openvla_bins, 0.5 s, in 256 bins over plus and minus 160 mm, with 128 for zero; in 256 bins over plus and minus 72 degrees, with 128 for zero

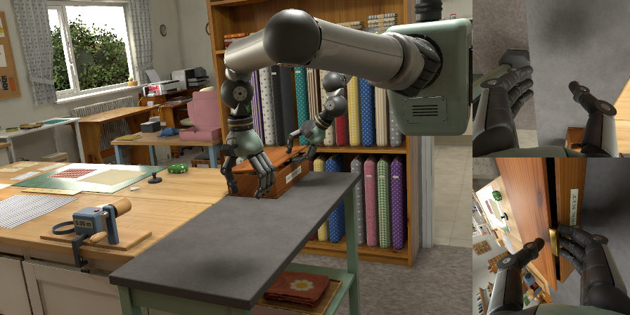R 207 -13 1733, -54 68 50, 70 69 -19, 22, tips 0 -21 145, 23 19 147, 0 20 147, -23 20 147. L 29 75 1179, 12 97 22, -86 -1 51, 59, tips 0 39 145, 23 -37 147, 0 -38 147, -23 -38 147. Base. Camera 526, -10 -97 -23

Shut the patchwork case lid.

129 137 130 129 128 130 45 128 128 128 128 128 128 128 128 128 128 128 128 128 128 128 128 128 128 121 128 128 128 128 128 128 128 128 128 128 128 128 128 128 128
